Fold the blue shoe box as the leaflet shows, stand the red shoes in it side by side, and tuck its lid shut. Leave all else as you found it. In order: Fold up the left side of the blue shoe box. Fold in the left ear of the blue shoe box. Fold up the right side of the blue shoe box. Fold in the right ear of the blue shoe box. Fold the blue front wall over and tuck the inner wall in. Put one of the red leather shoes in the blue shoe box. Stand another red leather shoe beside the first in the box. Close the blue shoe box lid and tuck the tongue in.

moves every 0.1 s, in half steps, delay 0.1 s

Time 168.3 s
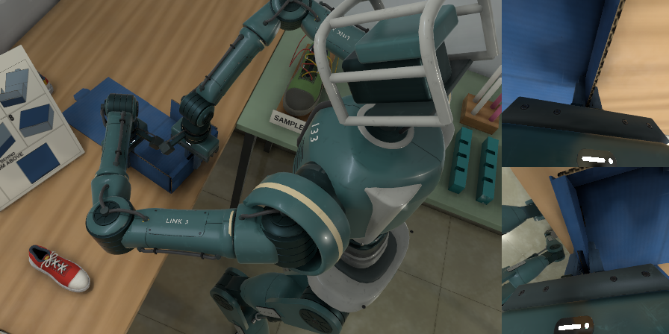C556 R498756417499600499417500556013e544662462 L456761418499600499442499419003e465698344

hold
hold
hold
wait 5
R500522500502500499506
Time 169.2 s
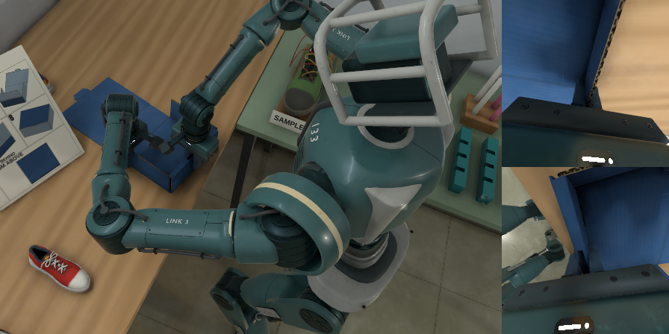C556 R498756417499600499417500556013e544662462 L456761418499600499442499419003e465698344

R500524500
R500526500
R500528500
R500530500
hold
R500532500
R500534500
R500536500
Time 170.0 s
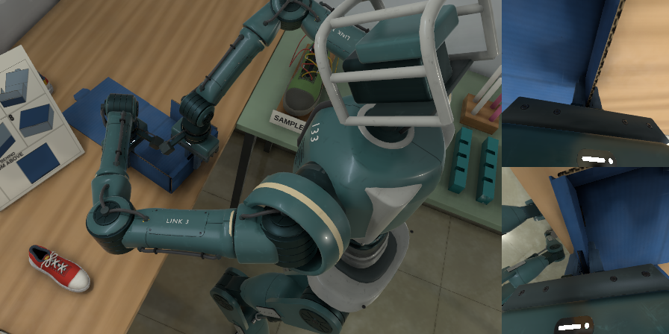C556 R498756417499600499417500556013e544662462 L456761418499600499442499419003e465698344

R498538501
R498540501
R500542500
R500544500 L503518500
R496504501499500498500
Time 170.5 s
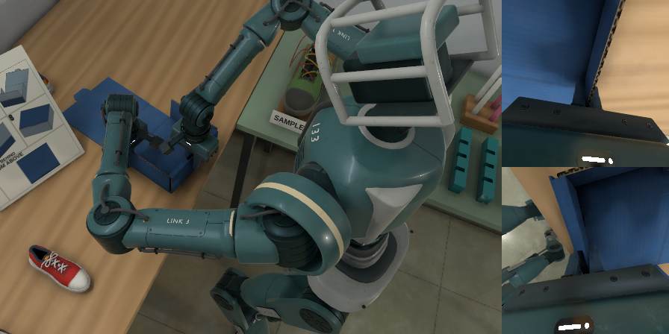C556 R498756418499600499417500556013e544662462 L456761418499600499442499419003e465698344

hold
R496504501500500500500
hold
hold
hold
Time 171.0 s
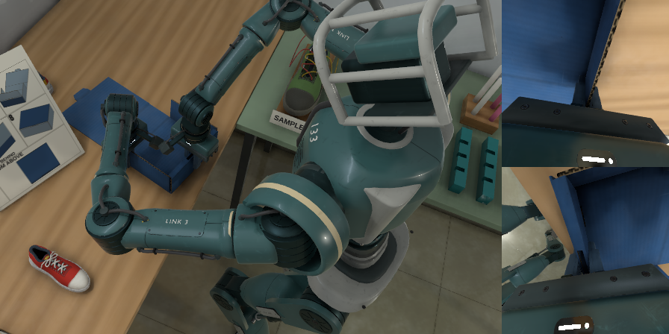C556 R498756417500600499417500556013e544663462 L456761418499600499442499419003e465698344

L503518500499502498514
hold
hold
L508518506
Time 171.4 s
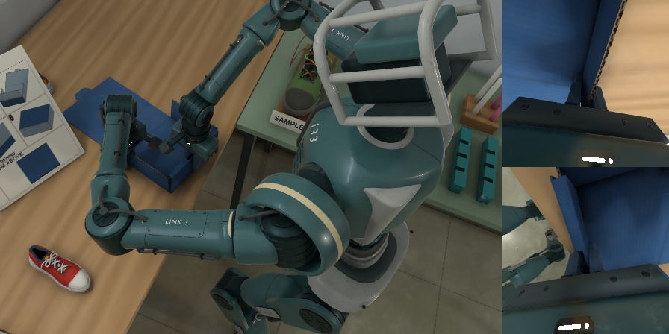C556 R498756417500600499418500557013e544662462 L455761417499600498442498419015e465698344

L508504506
L508476506502500499500
L507444505503500497500
L499418498505498496500
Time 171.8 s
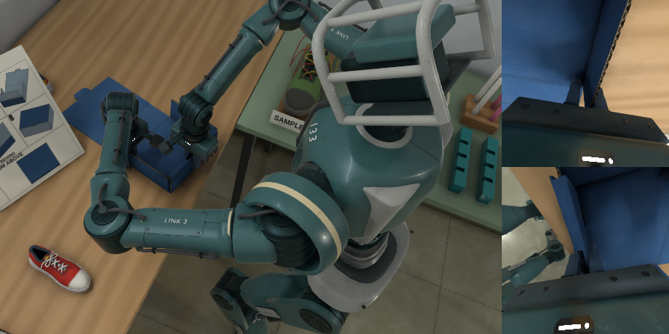C556 R498756418500600499417501556013e544662462 L456756418500600499442499419017e464696343

L502422496508498494500
L506436495511500491500
L514454491515500487493
L521470488523500484500
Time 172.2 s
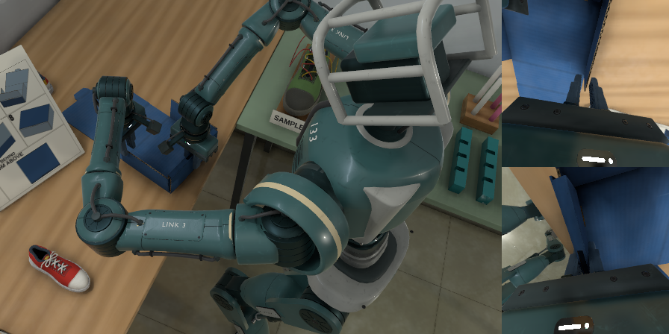C556 R498756418500600499417501556013e544662462 L458741417506600507442509419011e463691338

L529482481524500482496
L537488475525500480500
L541492471525500480497
L543496470526500481500
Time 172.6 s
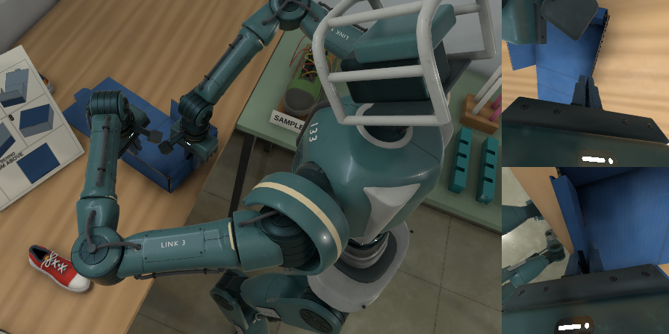C556 R498756418500600499417501556013e544662462 L465738412519595526445532423000e464694323

L548498473526500481500
L557504479526500481500e520506429
L567510484526500481500
L578516488526500478500
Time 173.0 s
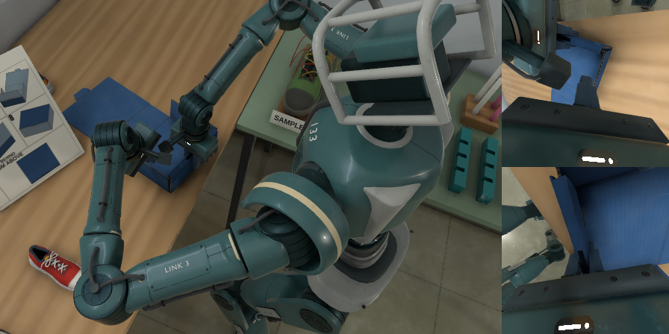C556 R498756418500600499417501556013e544662462 L478738407531585543451553431000e468696308

L568512491522500482500
L536506496
L510502500
hold
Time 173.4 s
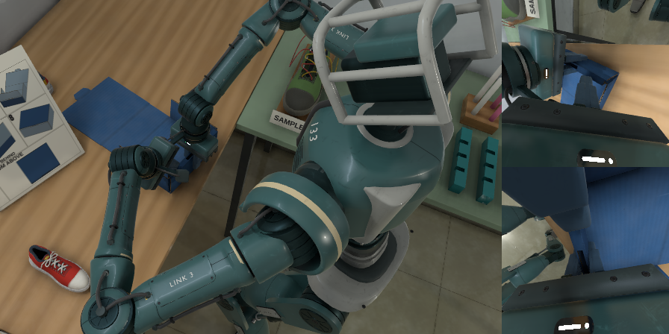C556 R498756418500600499417501556013e544662462 L487740406537578551455563437000e471697302

hold
hold
hold
L498504501
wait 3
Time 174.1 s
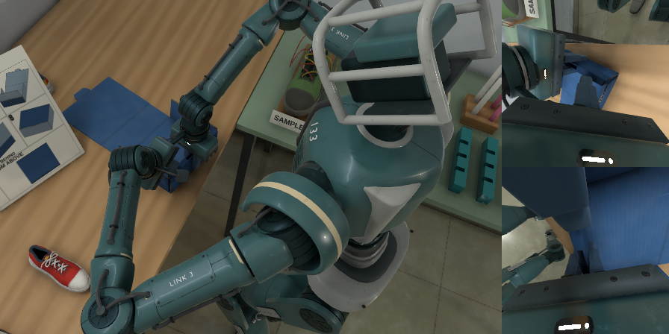C556 R498756418500600499417501556013e544662462 L487740406537578551455563437000e471697303

R498504501500500500508 L497502500
L496504501
L496506501
L497506503503500500500
L498506501
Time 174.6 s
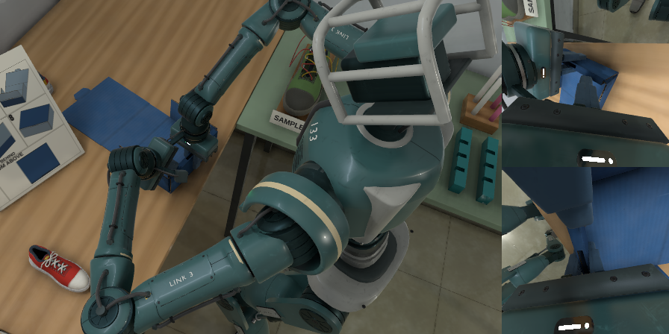C556 R498756418500600499417501556013e544662462 L486741406537578551455563437000e471698303

L499508498
L499510498
L499512498
L499514498
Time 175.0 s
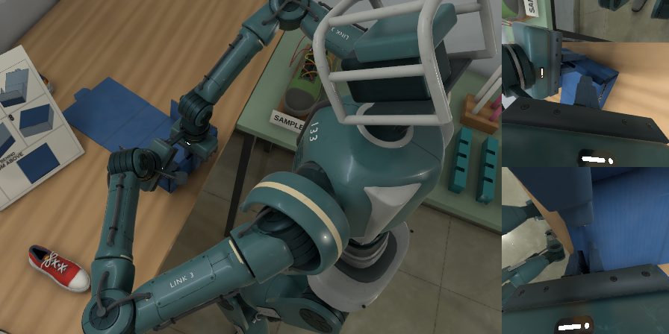C556 R498756418500600499417501556013e544662462 L486741406537577553455564438000e471698302

L500518500
L500520500
L500524500
L498526501
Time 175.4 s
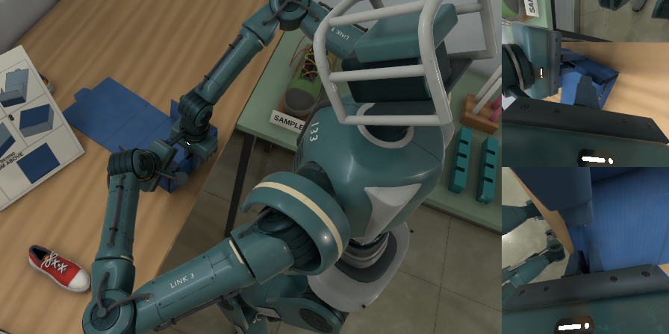C556 R498756418500600499417501556013e544663462 L486742406537576553455565438000e472698302

L498530501
L498530501496498501500
R498502501 L498502501498500501500
L497502500497500500500
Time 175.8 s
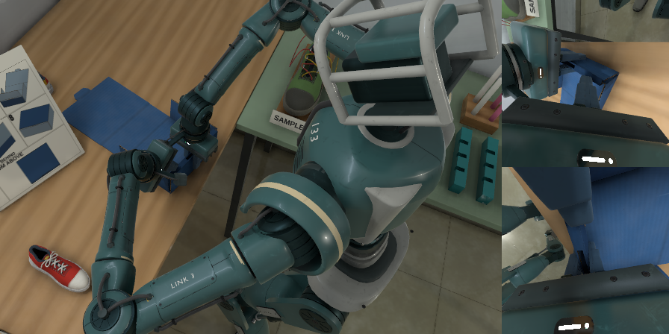C556 R498756418500600499417501556013e544663462 L486742406537576553456565438000e472698302

hold
hold
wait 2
L499506498
L499510498497498503500
